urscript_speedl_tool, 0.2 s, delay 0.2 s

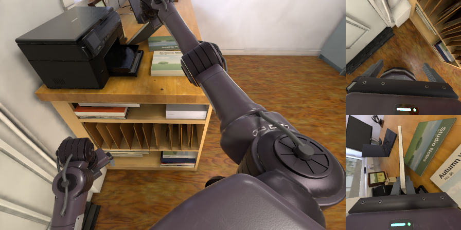R -107 242 868, -15 53 84, 52 76 -38, 12. L -277 568 239, -13 98 12, 72 1 70, 110. Head -44 46. Camera 1212, 0 72 69, 100 0 0

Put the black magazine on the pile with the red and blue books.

speedl(in_tool([0.050, 0.065, 0.033, 0.02, 0.00, -0.03]), a=5) # right
rq_move(255) # right
speedl(in_tool([-0.001, -0.002, -0.002, 0.00, 0.00, 0.00]), a=5) # left
rq_move(0) # left
set_head([0.00, 0.00])
